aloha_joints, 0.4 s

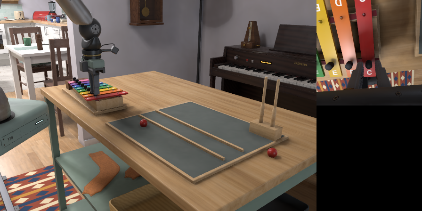R joints -26 13 25 131 -9 37 10, 279 272 889, 0 0 -100, 75 -67 0, 22. Torso joints 465. Base. Camera 776 -670 1186, -24 91 -32, 97 26 0
[-0.455, 0.230, 0.433, 2.293, -0.162, 0.642, 0.166, 0.20, 0.465, 0.000, 0.000, 0.000]

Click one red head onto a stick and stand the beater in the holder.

[-0.447, 0.208, 0.440, 2.279, -0.142, 0.676, 0.148, 0.20, 0.465, 0.000, 0.000, 0.000]
